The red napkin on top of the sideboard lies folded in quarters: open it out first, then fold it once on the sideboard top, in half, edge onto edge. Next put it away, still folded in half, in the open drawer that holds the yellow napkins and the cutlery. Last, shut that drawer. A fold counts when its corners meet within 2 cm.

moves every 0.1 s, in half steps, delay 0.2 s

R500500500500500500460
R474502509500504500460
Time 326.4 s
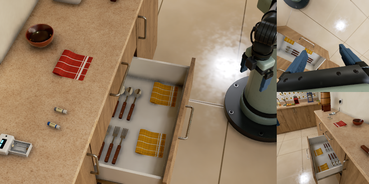C552 R600801502500600500551500414094e612752523

R434504520500510500460
R402506528500514500500
R393506530500516500461
R392506531500518500500
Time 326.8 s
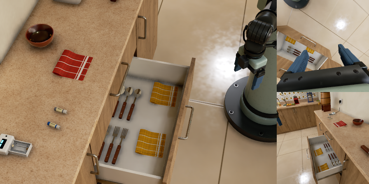C552 R589802506500600500546500411080e602752526

R394504532501518502500
R394504532501516502500
R396504530501516502500
R396506530500516500500
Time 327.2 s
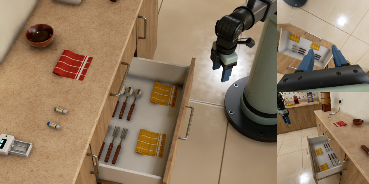C552 R567803512500600500535500406050e582753530

R393506533500516500500
R394506532498516501500
R396506530500516503500
R396506530501516502500
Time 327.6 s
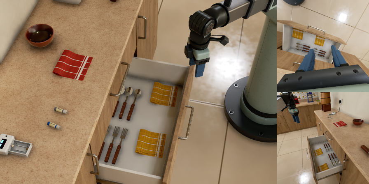C552 R546804519501600500524499403050e563754536

R394504532501516502500
R396504530500516500500
R397506532500516500500
R396506530500516500500
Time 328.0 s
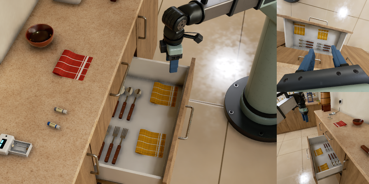C552 R524805526500600500513500401050e543754540

R396506530501516502500
R392504531501516502500
R394504532501516502500
R394506532500518500500
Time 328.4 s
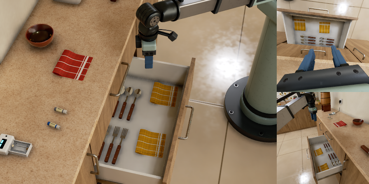C552 R502807532500600500501500400050e523755545

R394506532500518500500
R394506532500516500500
R394506532501516502500
R397506529500516503500
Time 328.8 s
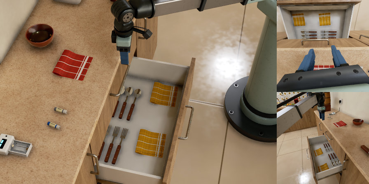C552 R481808539501600500489500401050e502755550

R399504531498516501500
R413504527500514500500
R430504521500510500500
R454504514501506502500
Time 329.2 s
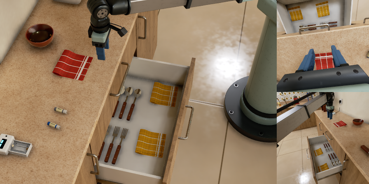C552 R461809545500600500478500402050e483756555

R479502506
R497500500
R500500500500500500500
hold
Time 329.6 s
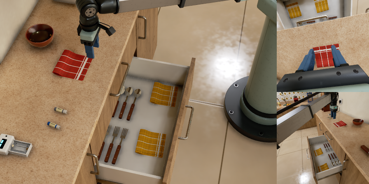C552 R455809547500600500475500403050e477756556

R488516502
R471538506
R454556509
R449560510
R449562510
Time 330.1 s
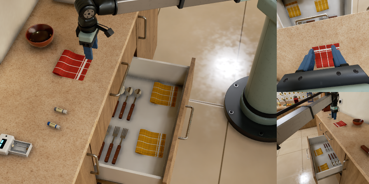C552 R451814548500600500475500403050e472762557

R454558509
R458552508
R467544506
R480532504
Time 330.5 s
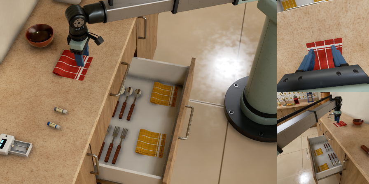C552 R441827550500600500475500403050e463773559

R488524502
R497516500
R500512500
R500508500
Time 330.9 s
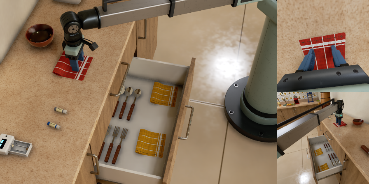C552 R437833550500600500475500403050e460778559

hold
R500504500
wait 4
R498500501
R496494501
R491494502
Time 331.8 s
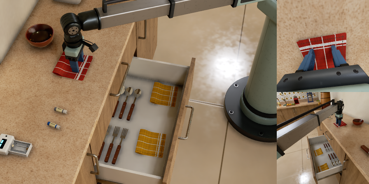C552 R437834550500600500475500403050e460778559

R487496503
R484500505
R479500506
R478500505
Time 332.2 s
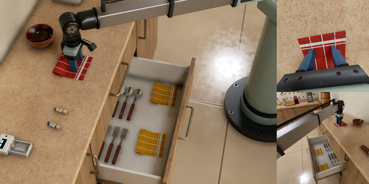C552 R435833551500600500475500403050e458778560

R477500506
R477500506
R477500506
R477500506
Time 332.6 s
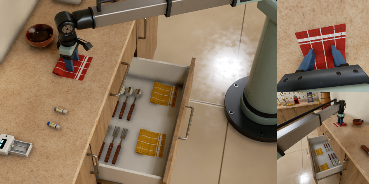C552 R430833552500600500475500403050e453778561

R477500506
R480500504
R484498503
R493492501
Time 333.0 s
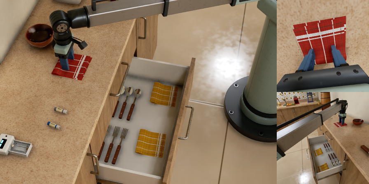C552 R425833554500600500475500403050e449778562

R503488500
R519486495
R531490493
R538498490
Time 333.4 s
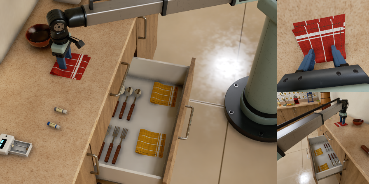C552 R425832554500600500475500403050e449776562

R539506491
R529510492
R520512496
R509514498
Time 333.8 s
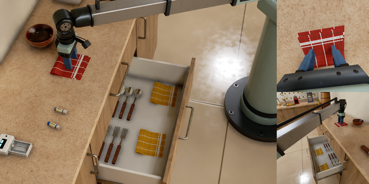C552 R432831552500600500475500403050e456776560

R503512500
R500508500
R500506500
hold
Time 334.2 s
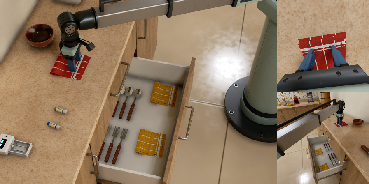C552 R434834551500600500475500403050e457778560

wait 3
R519504495
R538504490
R551504487
R551504487
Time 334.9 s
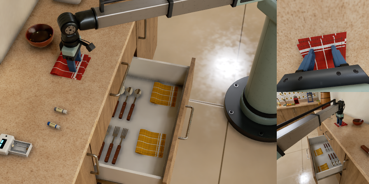C552 R436834551500600500475500403050e461778559

R551504487
R552504488
R552504488
R551504487
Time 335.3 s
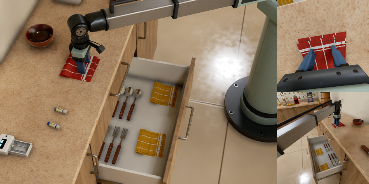C552 R446834548500600500475500403050e471778557

R551504487
R551504487
R550504488
R550504488
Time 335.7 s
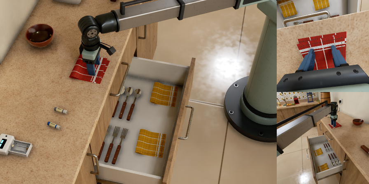C552 R456834546500600500475500403050e480778555

R541504490
R534504491
R521498494
R513492497
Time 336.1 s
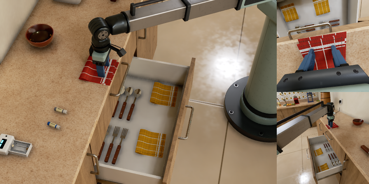C552 R465834543500600500475500403050e488779554

R506480498
R506470498
R504468499
R504474499
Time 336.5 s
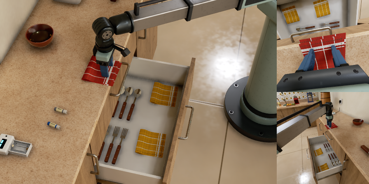C552 R467831543500600500475500403050e490775553

R503484500
hold
R500500500
hold
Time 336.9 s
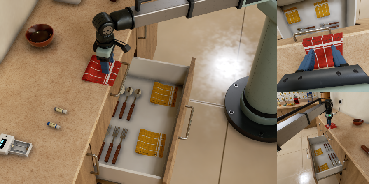C552 R468827543500600500475500403050e490772553

R502500499501498502470
R506500501506488508500
R511498501511476514500
R517498502515472516500
R516498500517470517500
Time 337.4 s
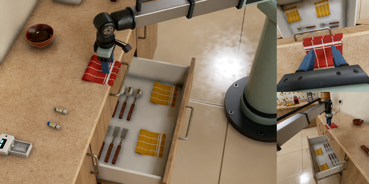C552 R469827543497600503481502402050e494772551

R516500500515470519500
R514500501516468520500
R516498500518470519500
R516498500517470517500
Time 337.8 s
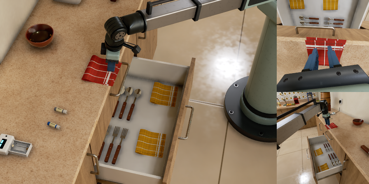C552 R472826543482598512501512401021e505773548

R514498501515470519500
R516498500515468519500
R516498500517470517500
R517498502517470517500
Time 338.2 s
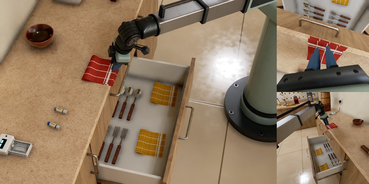C552 R475826543467593517520525405020e517776545

R516498500515470519500
R516498500515468519500
R514500501515470519500
R514502501517470517500
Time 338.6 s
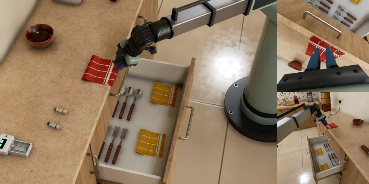C552 R478826543451585519536539415020e529779546

R513504500521472519500
R510506500522476518500
R504508499527478517500
R501512502529480517500
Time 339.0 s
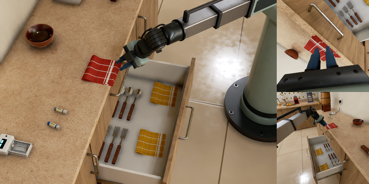C552 R481826543437576518546555430020e539785547

R502516499531482519500
R502514499529482517500
R500514500528482516500
R501514502529482517500
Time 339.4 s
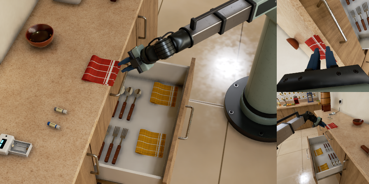C552 R482829543426563523547573450020e545794544

R503514500531482519500
R502514499529482517500
R497512500531482516500
R496512501527484514500
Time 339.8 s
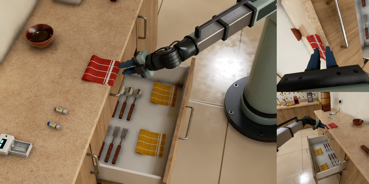C552 R482831543416549524542587473020e550804544

R490508503516490510500
R485508504
R481504505
R481504505500500500500
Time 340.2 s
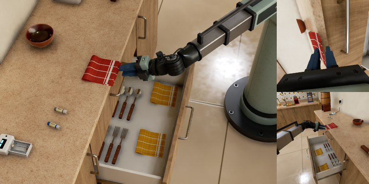C552 R480834543410537523536593491020e551810545

R485502504
R488502502
hold
hold
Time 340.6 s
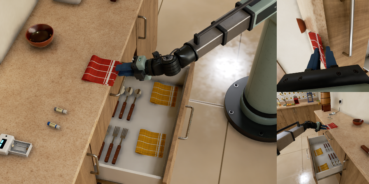C552 R477834544410537523536593491020e548811546

hold
R500500500500500500480
hold
hold
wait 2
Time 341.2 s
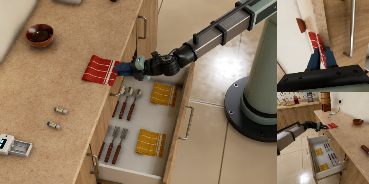C552 R476834544410537523536593491018e548811546

hold
hold
hold
hold
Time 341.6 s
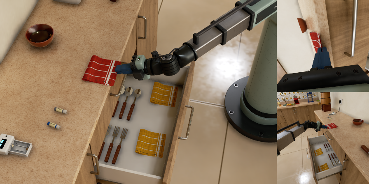C552 R476833544410536523535593491002e548810546

hold
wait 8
R501504502499500493500
R496484501497500484500
R490460503495500475500
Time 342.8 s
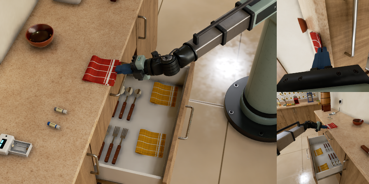C552 R476833544410536523535593491002e548810546

R483440504494500471500
R478438505493500472500
R474438506493500475500
R469440507494500477500
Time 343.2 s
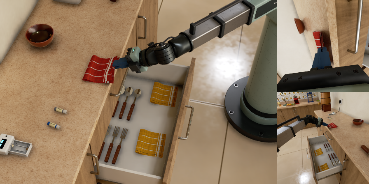C552 R473823545418553521552585487002e541793547

R466440509494500477500
R464442509494500477500
R462448510494500477500
R459452510495500478500
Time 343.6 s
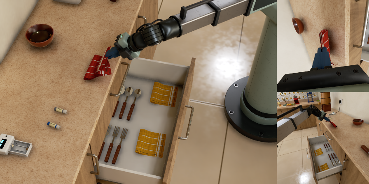C552 R467811547428567518565574483002e529775550

R458456511495500478500
R455460511495500478500
R455460511494500477500
R458466511495500478500
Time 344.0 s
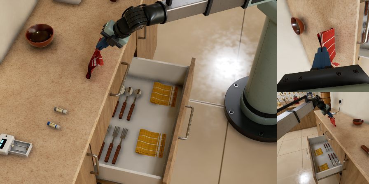C552 R458802549440578515576562481002e514761552

R464470509495500481500
R472478507497500487500
R485488504499500493500
hold
